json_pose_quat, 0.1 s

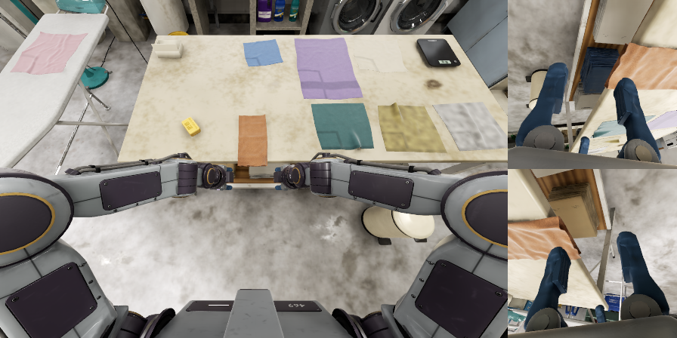R 397 -88 924, 25 24 -94, -97 0 -26, 45. L 396 90 924, 25 -24 -94, 97 0 26, 45. Base. Head 0 69. Camera 216 0 1480, 36 0 -93, 0 -100 0
{"right": {"position": [0.397, -0.088, 0.924], "rotation": [0.177, -0.708, 0.684, -0.007], "gripper": 0.045}, "left": {"position": [0.396, 0.090, 0.924], "rotation": [0.177, 0.707, 0.685, 0.007], "gripper": 0.045}, "base": [0.000, 0.000, 0.000], "head": [0.002, 1.200]}

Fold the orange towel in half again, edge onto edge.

{"right": {"position": [0.400, -0.083, 0.917], "rotation": [0.207, -0.707, 0.676, -0.038], "gripper": 0.049}, "left": {"position": [0.400, 0.086, 0.916], "rotation": [0.207, 0.706, 0.676, 0.038], "gripper": 0.050}}
